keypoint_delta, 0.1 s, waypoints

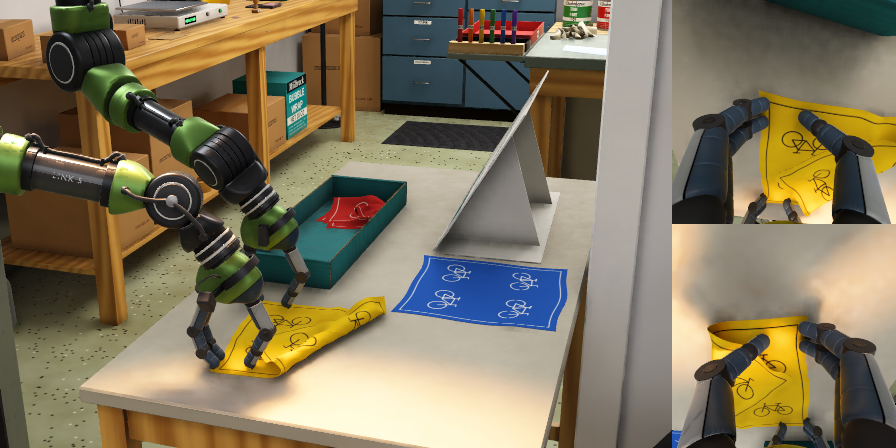R -150 604 1159, -1 100 0, -98 -1 22, 31, tips 0 -24 145, 12 24 146, -12 24 147. L -110 604 1356, -1 100 0, 98 1 -20, 31, tips 0 25 145, 12 -24 147, -12 -24 146. Base. Camera 621, 0 34 94, 100 1 0

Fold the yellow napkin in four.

R500501499495501502504501500t500504500i500497500m500495499 L500501500495500502504500499t500497500i500504500m500504500 B500500500
